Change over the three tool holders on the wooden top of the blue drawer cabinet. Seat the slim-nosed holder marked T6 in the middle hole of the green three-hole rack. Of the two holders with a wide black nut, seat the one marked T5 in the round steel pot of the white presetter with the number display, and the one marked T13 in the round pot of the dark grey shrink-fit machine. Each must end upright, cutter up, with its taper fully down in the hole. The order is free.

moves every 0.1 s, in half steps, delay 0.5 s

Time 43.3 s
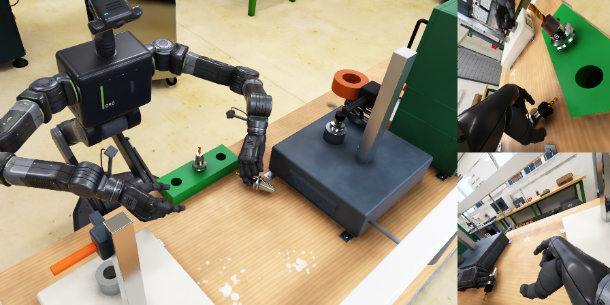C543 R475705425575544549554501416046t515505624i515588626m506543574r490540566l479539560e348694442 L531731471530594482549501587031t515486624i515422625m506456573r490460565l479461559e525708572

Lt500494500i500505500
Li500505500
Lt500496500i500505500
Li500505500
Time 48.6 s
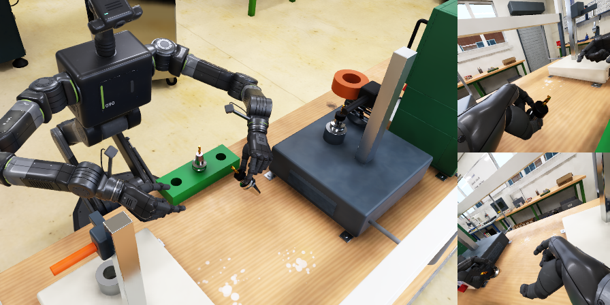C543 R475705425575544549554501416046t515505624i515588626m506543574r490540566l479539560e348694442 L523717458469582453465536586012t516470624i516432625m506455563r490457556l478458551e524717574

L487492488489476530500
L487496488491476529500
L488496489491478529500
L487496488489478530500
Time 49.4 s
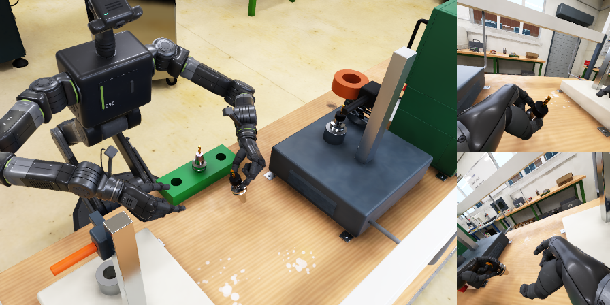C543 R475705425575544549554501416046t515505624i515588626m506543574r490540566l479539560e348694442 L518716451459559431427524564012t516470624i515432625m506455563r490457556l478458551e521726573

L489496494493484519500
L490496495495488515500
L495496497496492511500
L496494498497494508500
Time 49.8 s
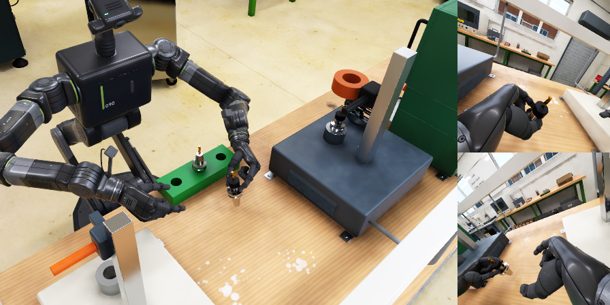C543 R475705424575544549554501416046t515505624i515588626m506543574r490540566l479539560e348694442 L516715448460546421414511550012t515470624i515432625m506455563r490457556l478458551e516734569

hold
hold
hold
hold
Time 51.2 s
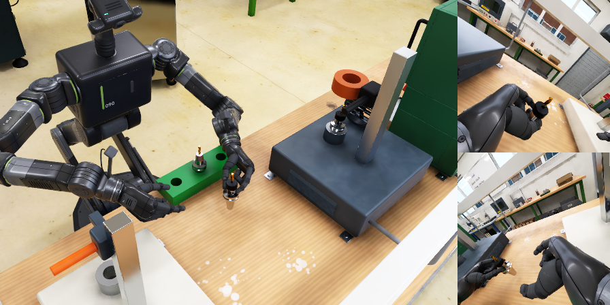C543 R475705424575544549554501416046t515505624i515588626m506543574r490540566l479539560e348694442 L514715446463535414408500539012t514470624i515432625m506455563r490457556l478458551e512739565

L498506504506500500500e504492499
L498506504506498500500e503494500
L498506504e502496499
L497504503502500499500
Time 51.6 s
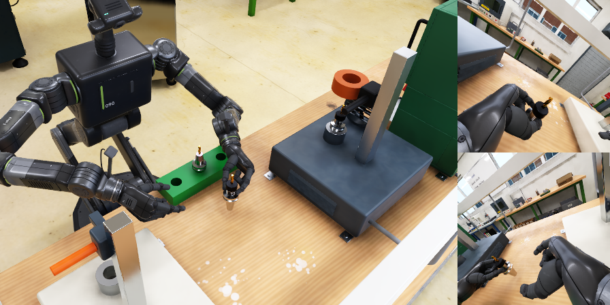C543 R475705424575544549554501416046t515505624i515588626m506543574r490540566l479539560e348694442 L514717446464537415408500539012t514470624i515432625m506455563r490457556l478458551e512739565

L497504503
L500502503
L500502503
hold
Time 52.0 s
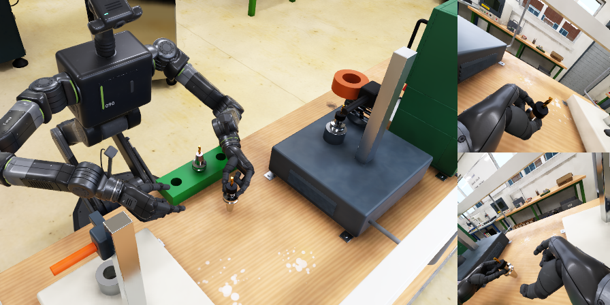C543 R475705424575544549554501416046t515505624i515588626m506543574r490540566l479539560e348694442 L514719446464541416408498538012t514470624i515432625m506455563r490457556l478458551e512738565

L500502503
L500502503
L501504504
L500496503t507461481
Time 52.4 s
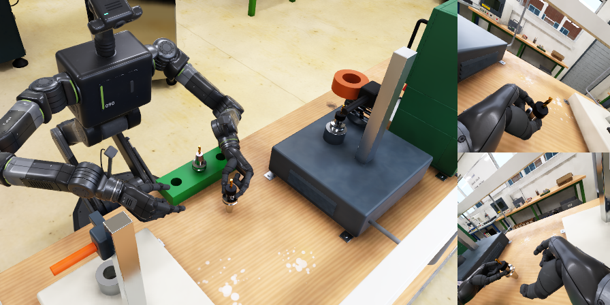C543 R475705424575544549554501416046t515505624i515588626m506543574r490540566l479539560e348694442 L514720446464541416408498539012t514470624i515432625m506455563r490457556l478458551e512738565

hold
hold
hold
hold
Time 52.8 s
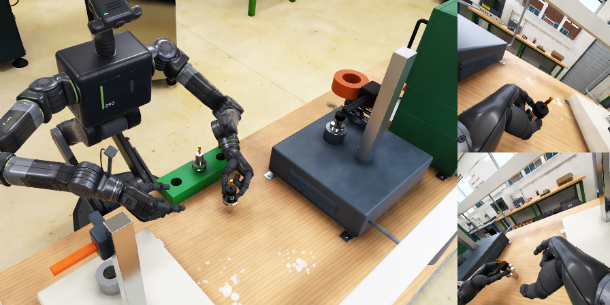C543 R474705425575544549554501416046t515505624i515588626m506543574r490540566l479539560e348694442 L514721446464541416408499539012t515470624i516432625m506455563r490457556l478458551e512739566

hold
Lt504471489i504530489
Lt501491498i501509498
Lt500501500i500499500
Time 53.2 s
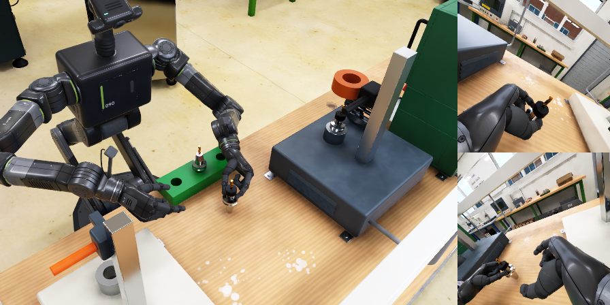C543 R475705424575544549554501416046t515505624i515588626m506543574r490540566l479539560e349694442 L514721446464541416408498539012t516470624i516432625m506455563r490457556l478458551e512738565

Lt500501500i499499500
L500498503t500501500i500499500
Lt500502500i500499500
Lt500508500i500494500m500501502r500501502l500501501
Lt500513500i500487500m500501506r500502504l500501503
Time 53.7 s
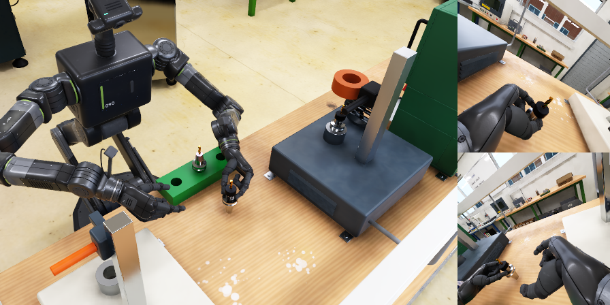C543 R475705424575544549554501416046t515505624i515588626m506543574r490540566l479539560e348694442 L514721446464541416408498539014t515472624i516431625m506455563r490457556l478458551e512738565

Lt500516500i500484500m500502507r500503505l501502506
Lt500516500i500486500m500500506r500501506
Lt500510500i500493500m500500505l501500502
Li500499500r500500504l500500502
Lm500500502r500500502
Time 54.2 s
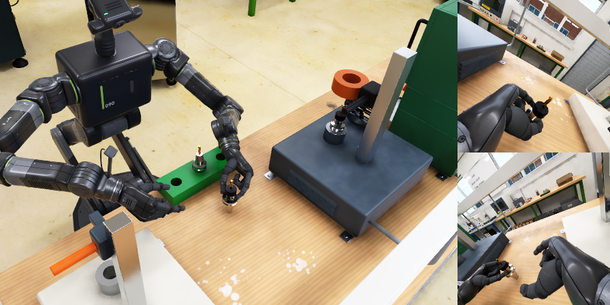C543 R474705424575544549554501416046t515505624i515588626m506543574r490540566l479539560e348694442 L514721446464541416408499539022t515478624i515425626m506456564r490458557l478459551e512738565

Lm500500501r500500502l500500502
hold
Ll501500501
hold
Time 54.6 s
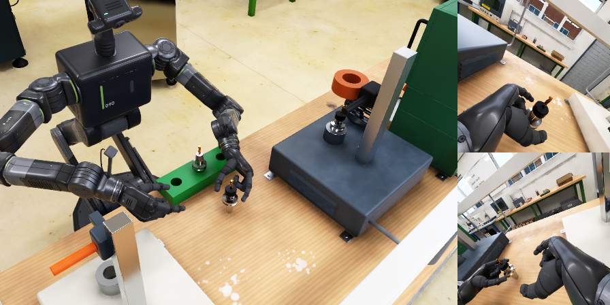C543 R475705424575544549554501416046t515505624i515588626m506543574r490540566l479539560e348694442 L514721446464541416408498539047t515495624i515409626m506457572r490459563l479460556e512738565

hold
R505500506 L502494509l500500501
R512504508 L505490514
R527512516500502500500 L512484526
R545520524500504500500 L520474541
R564530534500506500500 L527464558
R580536539500506500500 L531454574
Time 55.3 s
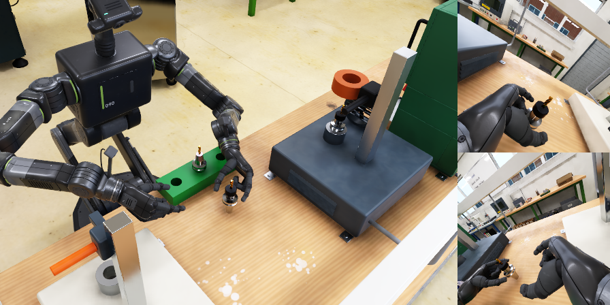C543 R475705425575544549554501416046t515505624i515588626m506543574r490540566l479539560e349694442 L514721446464541416408498539047t515496624i515410626m506457574r490459566l479461559e512738566

R582538539500506500500 L533450583
R574534536500506500500 L533448583e531470566
R553524528500506500500 L528454574e527470561
R533512519 L523460562
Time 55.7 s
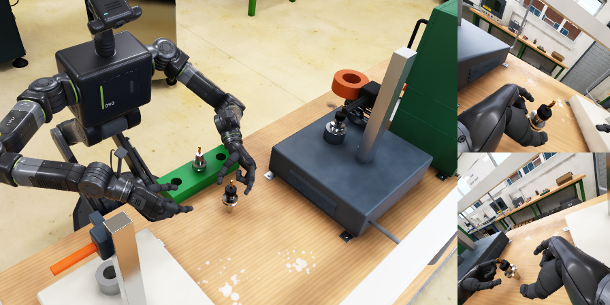C543 R483709428576544547552501415046t515505624i515588626m506543574r490540566l479539560e355693441 L517716453464541416408499538047t515496624i515410626m506457574r490459566l479461560e515737571

R515504511499504498500 L515472548
R505500503 L512480532
L505488517
hold
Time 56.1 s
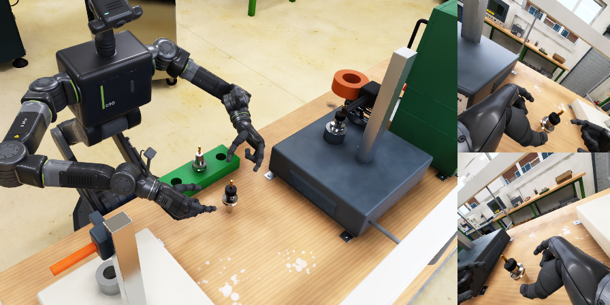C543 R498717435578544545549501413046t515505624i515588626m506543574r490540566l479539560e369696441 L524707469465541416408499538047t515496624i515410626m506457574r490459566l479461560e521732584

hold
hold
R497498503
hold
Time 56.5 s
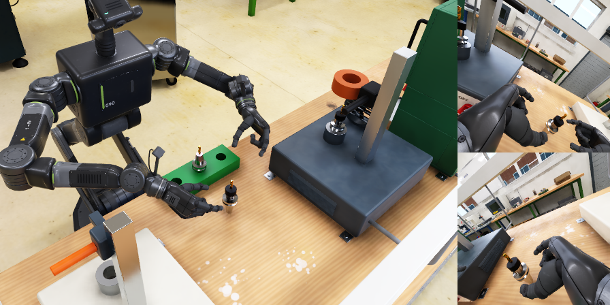C543 R500717436579544543548500412046t515505624i515588626m506543574r490540566l479539560e371698441 L527703476464541416408498539047t515496624i515410626m506457574r490459566l479461560e523730590

hold
L497498500
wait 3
R505500503i500502500
R514504507t500507500i500495500r500500499l500500499
R529510515t500502500i500500499r499500500l501500500
R540512521t500504500i500497500r499500500
R545512524t500503500i500496500r500500501
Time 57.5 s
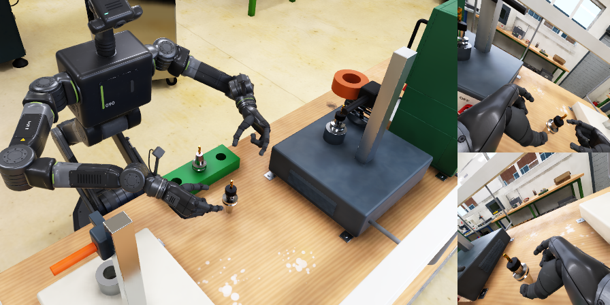C543 R500717436579544543548500412046t515505624i515588626m506543574r490540566l479539560e371698441 L526703476464541416408498539047t515496624i515410626m506457574r490459566l479461560e523730590

R541508523500500500500t500506500i500493500r500500499
R530504519t501519498i502480498m500500498r500500497l500500498
R519500513t500502500i500498500m500500501r501500500l500501500
R508500506t500508499i500492499m499500500r501500500l500501500
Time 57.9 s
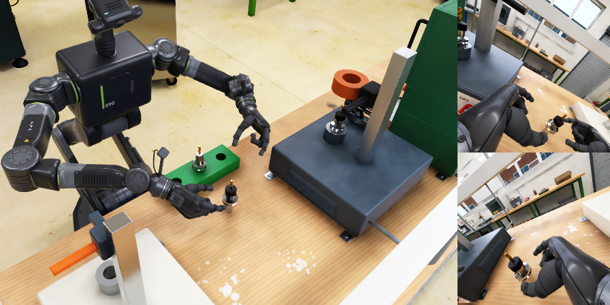C543 R505720438579544544548501412042t515509624i515587625m506543574r490540566l479539560e376700442 L526703476464541416408498539047t515496624i515410626m506457574r490459566l479461560e523730590

Rt499493501i499507501m500500501r500500501l500500501
R498498501
Rt500501500i500498500
Rt500507500
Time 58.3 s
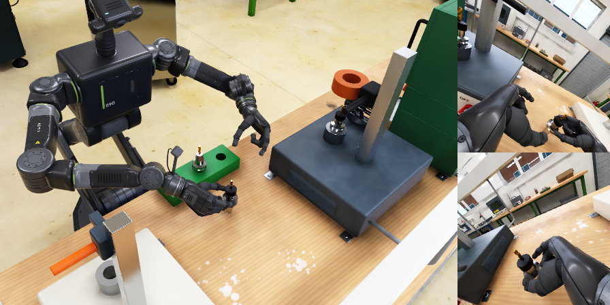C543 R512721442578544544548501413022t516521624i516572625m506543573r490540565l479539559e383702443 L526703476464541416408498539047t515496624i515410626m506457574r490459566l479461560e523730590

Ri500494500
Rt500505500i500495500
Rt500505500i500495500
Ri500495500
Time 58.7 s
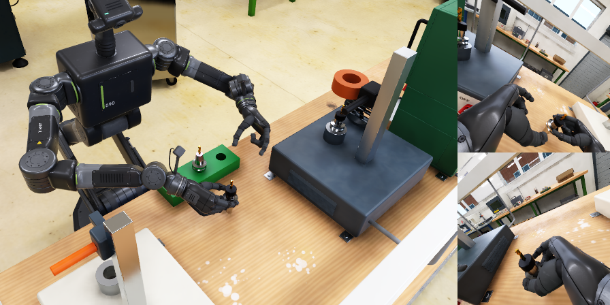C543 R513721442579544544548501412029t515517625i515577626m506543574r490540566l479539560e383703443 L526703476464541416408498539047t515496624i515410626m506457574r490459566l479461560e523730590

Rt500499500i500495500
Rt501508498i501492498
Rt502525492i503477492m500500497r500501498l500500498
Rt504539483i506465483r500500497l501500497
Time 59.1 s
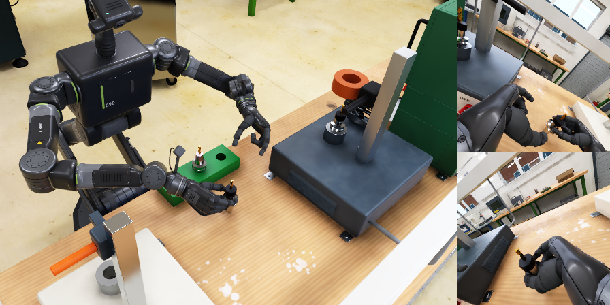C543 R513721442579544544548501412017t515524625i515569625m506543574r490540566l479539560e383703443 L526703476464541416408498539047t515496624i515410626m506457574r490459566l479461560e523730590

Rt505542480i507462480m500500497r500500497
Ri508461480m500500497r500500497l501501497
Rt505541481m500500497r500500497
Rm500500497r500500497l500500498
Rm500500497r500500497l500500498
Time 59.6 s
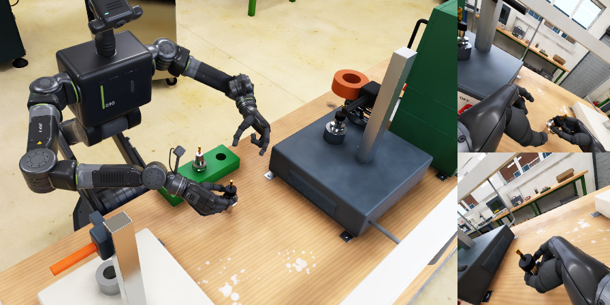C543 R513721442579544544548501412013t515527624i515566625m507543572r490540564l479539558e383703443 L527703476464541416408498539047t515496624i515410626m506457574r490459566l479461560e523730590

hold
Rm500500497r500501498l500501498
hold
R494498500
Rm500501498r499501499l500501499
hold
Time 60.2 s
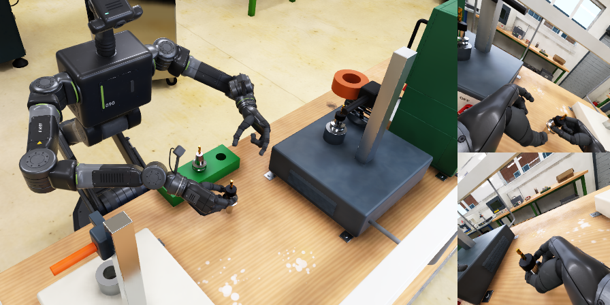C543 R513721442579544544548501412012t515528624i515566625m507543566r490540558l479540553e383703443 L526703476464541416408498539047t515496624i515410626m506457574r490459566l479461560e523730590

hold
R497490500m500501500r500501499
R498480501
R496462501e502468499
R494444502
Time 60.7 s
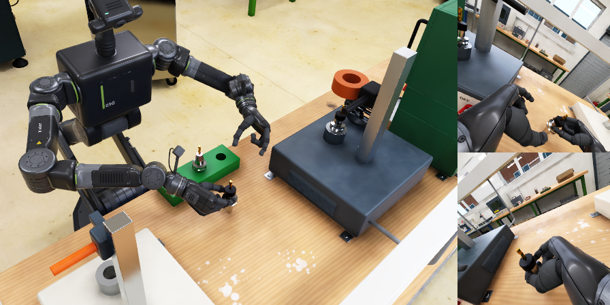C543 R512721442579544544548501412013t515528624i515566625m507544563r490542557l478542552e383703443 L526703476464541416408498539047t515496624i515410626m506457574r490459566l479461560e523730590

R493434501
R496438501
R497452500
R498468501
R497484500
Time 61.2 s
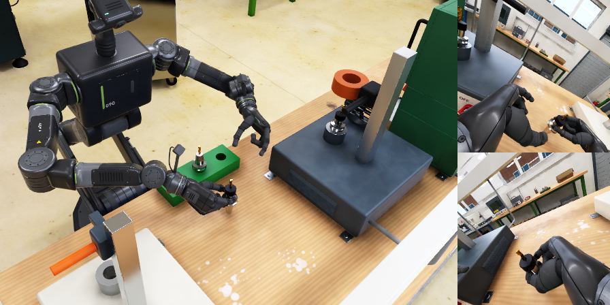C543 R512717442579544544548501412013t513528624i515566625m507545563r490542556l478542551e383698443 L526703476464541416408498539047t515496624i515410626m506457574r490459566l479461560e523730590

hold
hold
hold
R490494498500502500500
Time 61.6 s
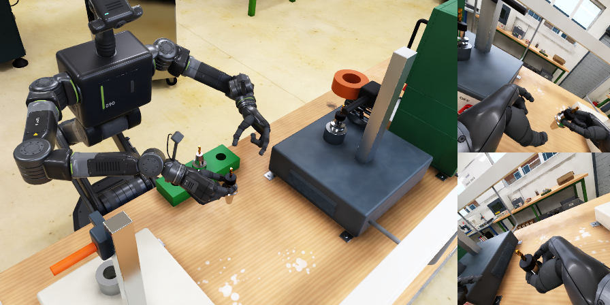C543 R512707442579544544548501412013t513528624i515566625m507545563r490542556l478542551e383692443 L526703476464541416408498539047t515496624i515410626m506457574r490459566l479461560e523730590

R481490490500504500500
R462486475500508500500
R444482461500512500500
R428478449500518500500
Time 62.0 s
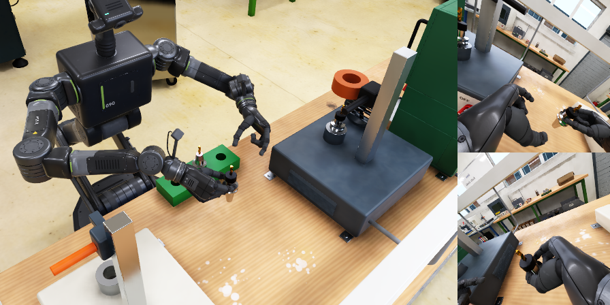C543 R512706442579544544548501412013t513528624i515566625m507545563r490542556l478542551e383692443 L526703476464541416408498539047t515496624i515410626m506457574r490459566l479461560e523730590

R419476444502520499500t508540481r500501499
R412478439502522499500
R412480436502522499500e428494499
R414478435500522500500
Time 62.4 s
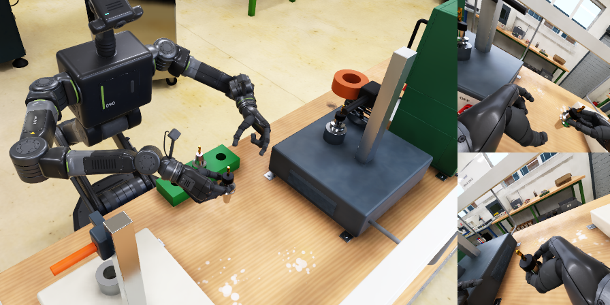C543 R507705438580544541545501411013t513528624i515566625m507545563r490542556l478542551e377692442 L527703476464541416408498539047t515496624i515410626m506457574r490459566l479461560e523730590

R414476435500522500500
R411478437500522500500
R409482439500522500500
R408480437500522500500
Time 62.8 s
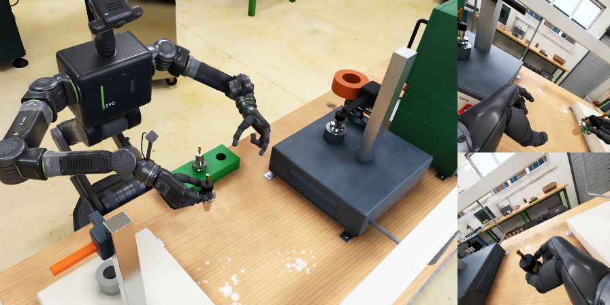C543 R492701426585543529532501405013t514528624i515566625m507545563r490543556l478542551e362692441 L526703476464541416408498539047t515496624i515410626m506457574r490459566l479461560e523730590

R411478437502520499500e445496513
R412476433502520499500e449490515
R412476433500522500500
R414476435500522500500
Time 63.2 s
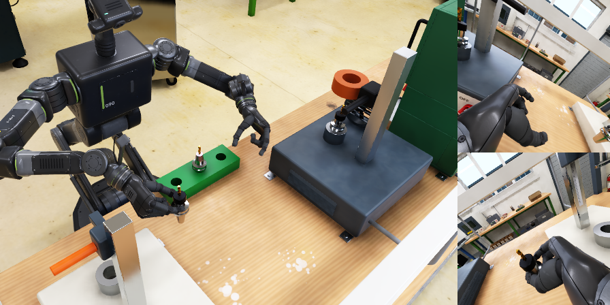C543 R474698412589543516517502401013t514528624i515566625m507545563r490543556l478542551e348691442 L526703476464541416408498539047t515496624i515410626m506457574r490459566l479461560e523730590

R413478438500522500500
R413478438500522500500
R419478438500522500500
R447482440500522500500
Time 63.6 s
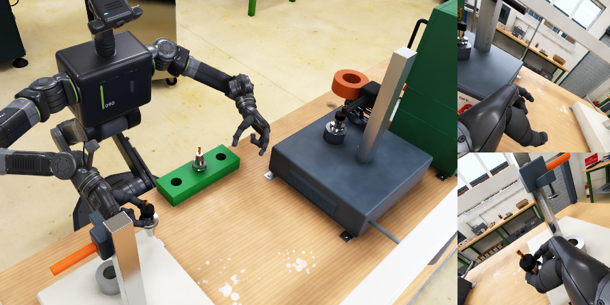C543 R457694398590543503502502400013t514528624i515566625m507545563r490543556l478542551e337691446 L526703476464541416408498539047t515496624i515410626m506457574r490459566l479461560e523730590

R481486442502520499500
R521494457500514500500
R546496476500508500500
R547498490e543486486
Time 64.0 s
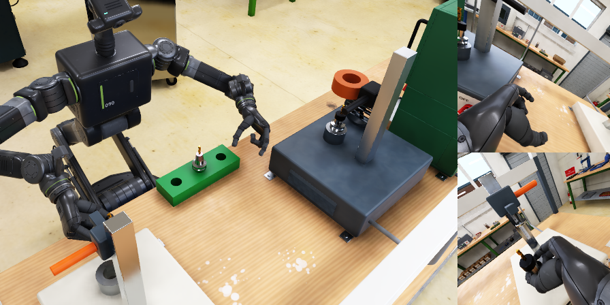C543 R439691384590543489487503401013t514528624i515566625m507545563r490543556l478542551e330691448 L526703476464541416408498539047t515496624i515410626m506457574r490459566l479461560e523730590

R534496497t508541481e532488491
R516494500e519496494
hold
hold
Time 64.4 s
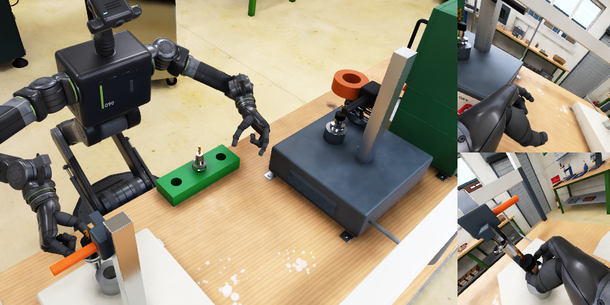C543 R437690373588543479476503403013t514528624i515566625m507545563r490543556l478542551e336690446 L526703475464541416408498539047t515496624i515410626m506457574r490459566l479461560e523730590

hold
hold
hold
hold
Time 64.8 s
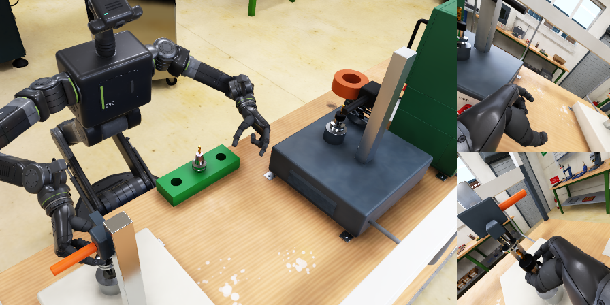C543 R443690371588543479475504403013t514528624i515566625m507545563r490543556l478542551e340689445 L526703476464541416408498539047t515496624i515410626m506457574r490459566l479461560e523730590

R501494504
R502494506
hold
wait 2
R498496504
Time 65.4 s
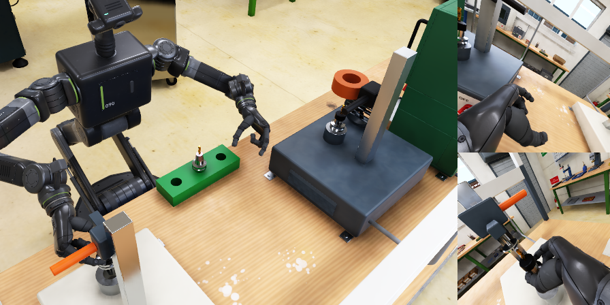C543 R443690371588543479475503403013t514528624i515566625m507545563r490543556l478542551e340689445 L526703476464541416408498539047t515496624i515410626m506457574r490459566l479461560e523730590

R497498505498500501500
R495500507497500503500
R497500505
R498500504
R498500504
R498500504
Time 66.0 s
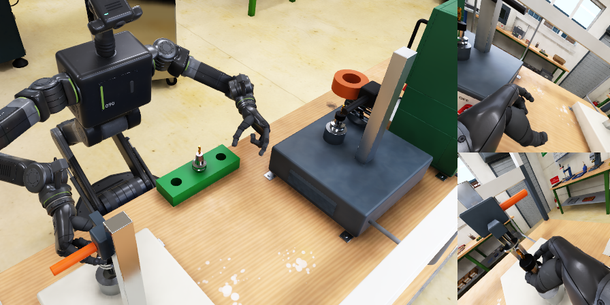C543 R443690372588543479475503403013t514528624i515566625m507545563r490543556l478542551e340689445 L526703476464541416408498539047t515496624i515410626m506457574r490459566l479461560e523730590

R500500503
R500500503
R500500503
R498502504
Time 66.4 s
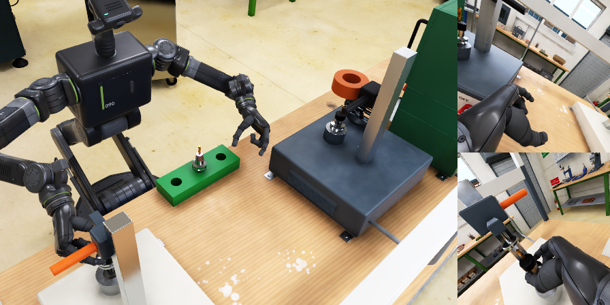C543 R443691372587544478475502403013t514528624i515566625m507545563r490543556l478542551e340690445 L526703476464541416408498539047t515496624i515410626m506457574r490459566l479461560e523730590

R498504504
R498506504
R500506503
R500506503
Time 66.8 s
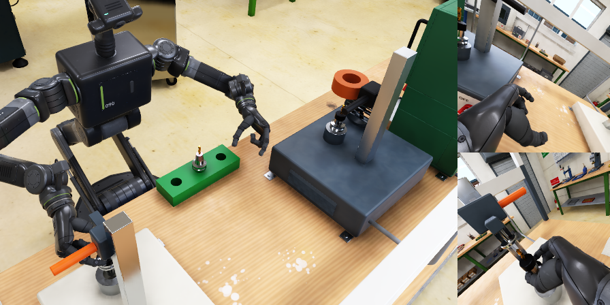C543 R443692372587543478475502403013t514528624i515566625m507545563r490543556l478542551e339690445 L526703476464541416408498539047t515496624i515410626m506457574r490459566l479461560e523730590

R498506504
R498508504
R498508504
R500508503
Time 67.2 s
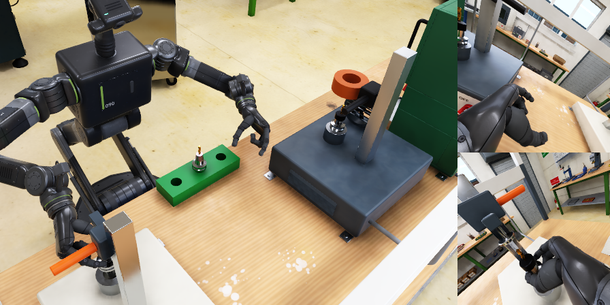C543 R443694372587543478475502403013t514528624i515566625m507545563r490543556l478542551e339691445 L526703476464541416408498539047t515496624i515410626m506457574r490459566l479461560e523730590

R500506503
R498506504
R500506506
R500508506
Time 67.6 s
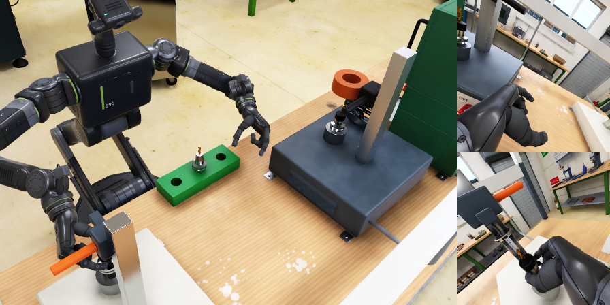C543 R443696372587543478475502403013t514528624i515566625m507545563r490543556l478542551e339692445 L526703476464541416408498539047t515496624i515410626m506457574r490459566l479461560e523730590

R501508504
R500508503
R500508503
R498508504
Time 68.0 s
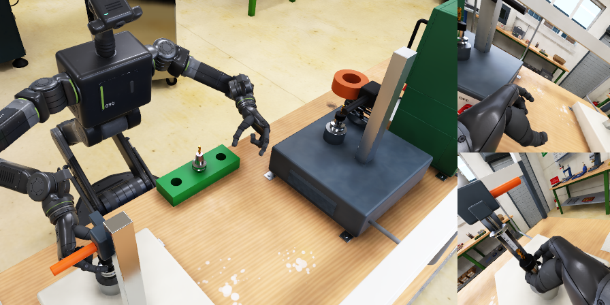C543 R442699372587543478475502403013t514528624i515566625m507545563r490543556l478542551e338693445 L526703476464541416408498539047t515496624i515410626m506457574r490459566l479461560e523730590

R498506504
hold
hold
R500496503
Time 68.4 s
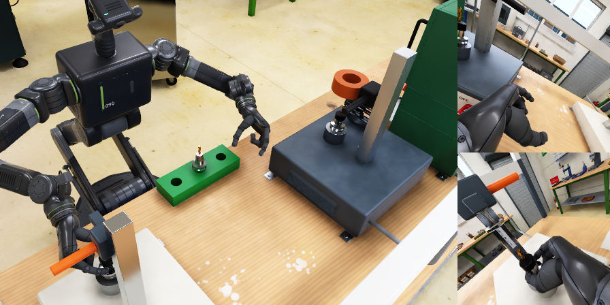C543 R443701372587544478475502403013t515528624i515566625m507545563r490543556l478542551e338694445 L526703476464541416408498539047t515496624i515410626m506457574r490459566l479461560e523730590

hold
hold
hold
hold
